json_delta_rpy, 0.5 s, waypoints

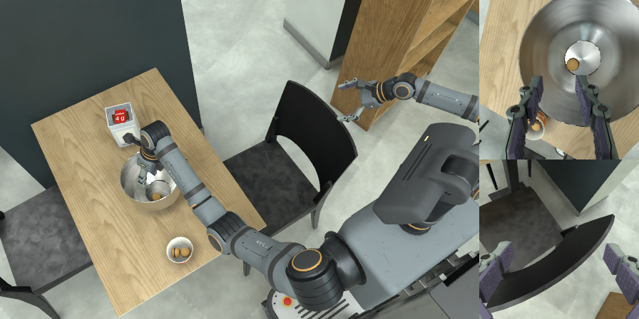R 519 -286 968, 57 46 -68, 76 -61 22, 106. L 633 387 946, 11 27 -96, 45 -87 -20, 42. Camera 3 432 2050, 42 -25 -87, -54 -84 -1

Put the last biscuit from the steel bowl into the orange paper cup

{"right": {"position": {"x": -0.2, "y": 0.0, "z": 0.2}, "rotation": {"roll": 0.0, "pitch": -0.1, "yaw": 0.0}}, "left": {"position": {"x": 12.3, "y": -0.8, "z": -121.7}, "rotation": {"roll": -1.7, "pitch": 4.4, "yaw": -4.2}}}
